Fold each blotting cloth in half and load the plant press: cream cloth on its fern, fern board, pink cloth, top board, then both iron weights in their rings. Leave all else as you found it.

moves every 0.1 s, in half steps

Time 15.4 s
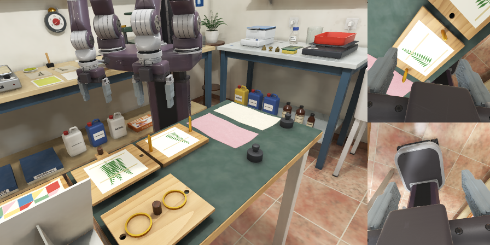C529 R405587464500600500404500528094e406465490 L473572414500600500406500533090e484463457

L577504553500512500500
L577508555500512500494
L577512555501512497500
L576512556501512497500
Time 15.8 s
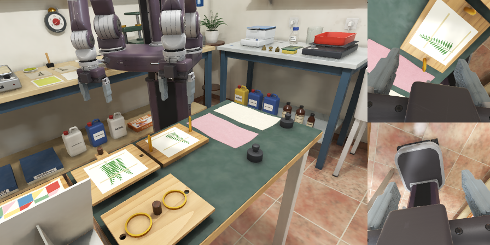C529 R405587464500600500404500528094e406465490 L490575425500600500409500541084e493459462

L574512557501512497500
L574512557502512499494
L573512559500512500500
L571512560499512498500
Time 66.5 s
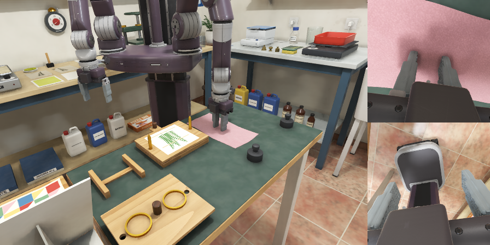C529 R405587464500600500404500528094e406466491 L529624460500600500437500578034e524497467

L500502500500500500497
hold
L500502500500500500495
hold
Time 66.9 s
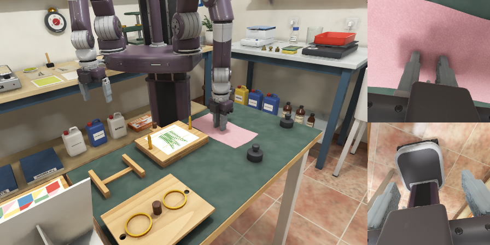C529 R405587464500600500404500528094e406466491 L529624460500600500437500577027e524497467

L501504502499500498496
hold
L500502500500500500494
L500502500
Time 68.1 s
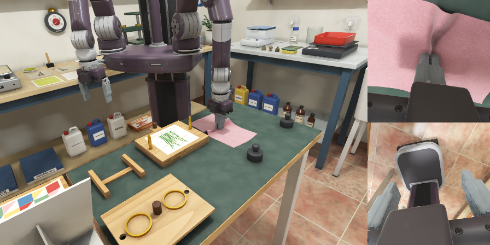C529 R405587464500600500404500528094e406466491 L529624460500600500437500577002e524497468

hold
L502504499
hold
hold
L502502499
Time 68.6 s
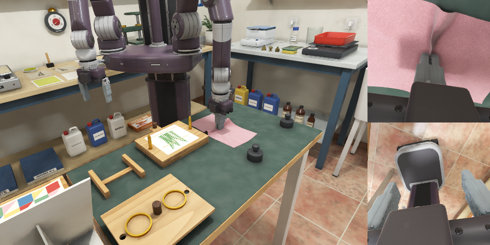C529 R405587464500600500404500528094e406466491 L529624460500600500437500577002e524497467

hold
hold
hold
hold
hold
hold
hold
hold
L502504499
hold
L502502499
hold
hold
hold
hold
hold
hold
hold
L502504499
hold
L502502499
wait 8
L502504499
hold
L502502499
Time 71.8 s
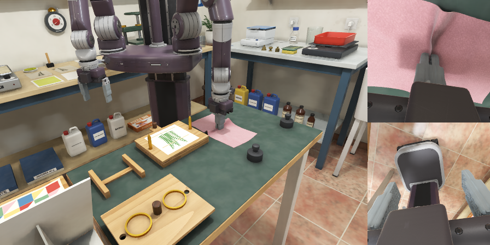C529 R405587464500600500404500528094e406466491 L529624460500600500437500577002e524497467

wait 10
L500504500
hold
L502502499
hold
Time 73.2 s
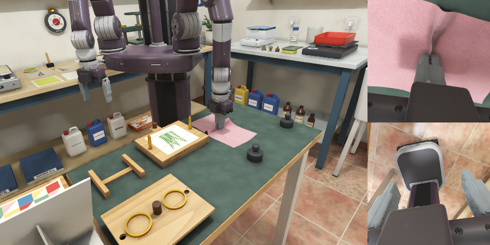C529 R405587464500600500404500528094e406466491 L529624460500600500437500577002e524497468

hold
hold
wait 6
L502494499
L502482499
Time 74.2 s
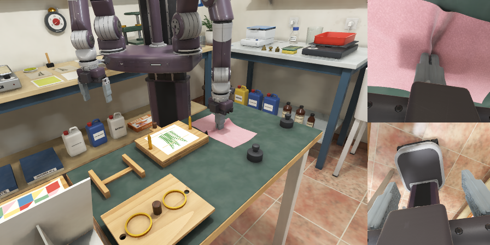C529 R405587464500600500404500528094e406466491 L529623460500600500437500577002e524497467

L501468502
L497456504
L497450504
L497452504
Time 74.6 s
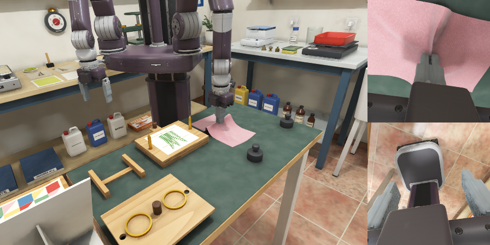C529 R405587464500600500404500528094e406466491 L529615460500600499437501577002e524488468

L499452503
L501450502
L504450500
L504452498
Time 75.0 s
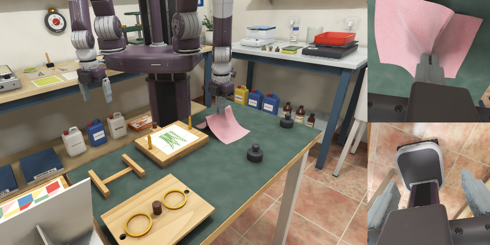C529 R405587464500600500404500528094e406466491 L530604460500600499437501577002e524478468

L504452494
L502452490
L503454489
L504456487
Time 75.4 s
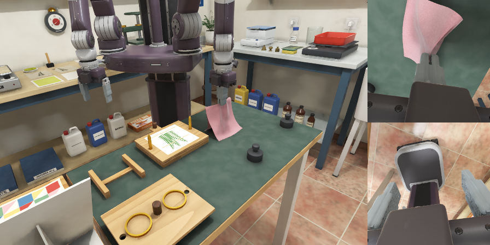C529 R405587464500600500404500528094e406466491 L530594458500600499437501577002e525467466

Re499500498 L503462480e485470510
L502466472
L494460458499498503500
L494466454
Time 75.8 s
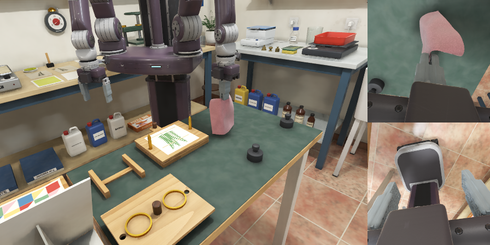C529 R405587464500600500404500528094e406466491 L531586452500600499436501577002e521462468

L499480458
L496484457
L492488457
L485492458
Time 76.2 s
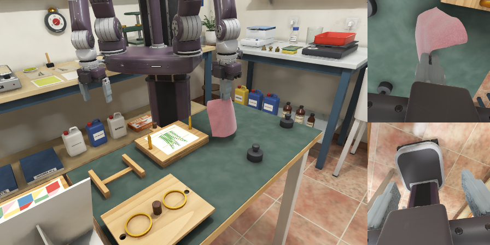C529 R405587464500600500404500528094e406466491 L530583442500600500436500577002e518461467

L480494461
L475498461
L474500462500498500500
L474500462
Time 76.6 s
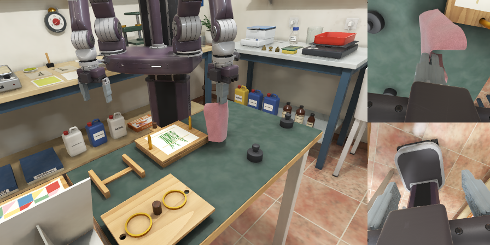C529 R405587464500600500404500528094e406466491 L526583433501600500435500576002e515463462

L473500464
L469502466
L467502465
L467502465498498501500
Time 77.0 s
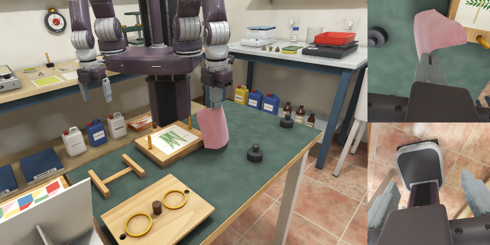C529 R405587464500600500404500528094e406466491 L519583425501600501435500576002e511465458

L466504468
L465504471
L465504471
L465504471
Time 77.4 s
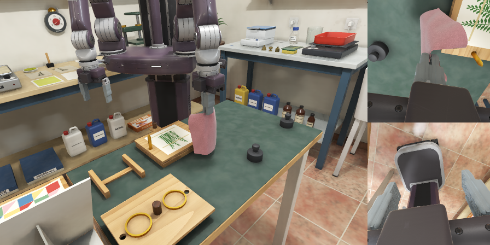C529 R405587464500600500404500528094e406466491 L512585417501600500434500575002e506468454

L463506472
L464506474
L468506476
L472506481
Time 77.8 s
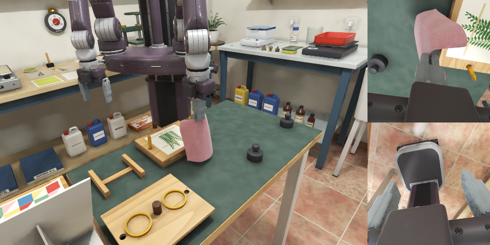C529 R405587464500600500404500528094e406466491 L504586411501600500434500575002e502471450

L479504486
L484502490
L491500496
hold
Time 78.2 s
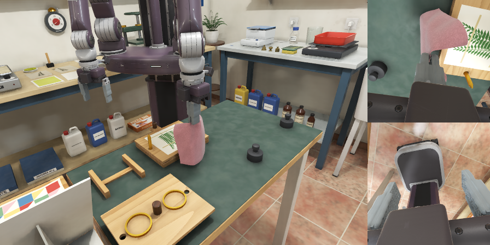C529 R405587464500600500404500528094e406466491 L501587409500600500434500575002e500472448

hold
hold
hold
hold
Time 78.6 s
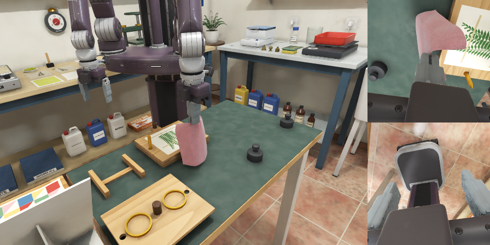C529 R405587464500600500404500528094e406466491 L501587409500600500434500575002e500472448

hold
hold
hold
hold
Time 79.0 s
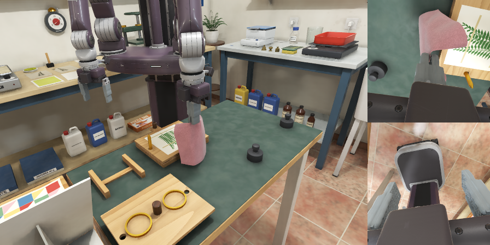C529 R405587464500600500404500528094e406466491 L501587409500600500434500575002e500472448

hold
hold
hold
hold
